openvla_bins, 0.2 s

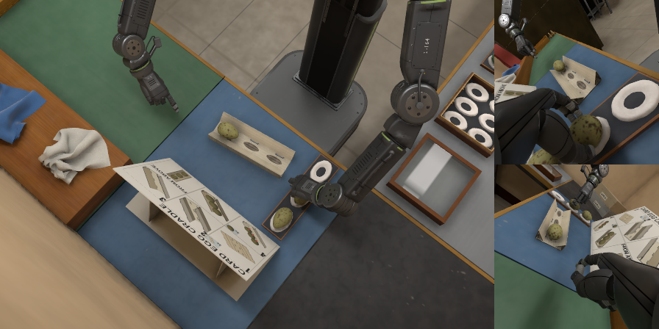R -245 -191 1459, 0 31 95, 59 77 -25, 0, tips 27 66 79, 24 92 102, 5 34 54, -8 32 49, -18 31 46. L 162 75 1420, -1 31 95, 77 61 -19, 41, tips 13 -10 104, 20 -64 105, 5 -64 105, -8 -34 56, -18 -33 50. Base. Camera 1419, 1 -31 -95

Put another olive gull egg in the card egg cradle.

128 128 128 128 128 128 0 128 128 128 128 128 128 128 128 128 128 128 128 128 128 128 128 128 126 128 128 128 78 129 124 127 128 130 127 128 130 127 128 128 126 128 128 126 128 128 128
